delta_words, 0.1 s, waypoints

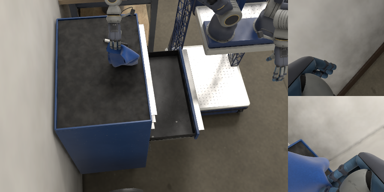R -82 1139 850, 1 98 -20, 3 -20 -98, 5, tips 14 22 105, 19 39 105, 4 39 106, -11 38 102. L 579 1082 710, 0 100 0, -12 0 99, 81, tips 13 10 103, 18 -89 104, 3 -89 105, -11 -90 102. Camera 1745, 3 88 47, 100 -3 0

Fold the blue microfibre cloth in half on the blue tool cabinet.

R left 2 up 34 away 29 tipaway 1 close 5t501525492i497487493m501494496r500501500 L right 0 tipaway 0
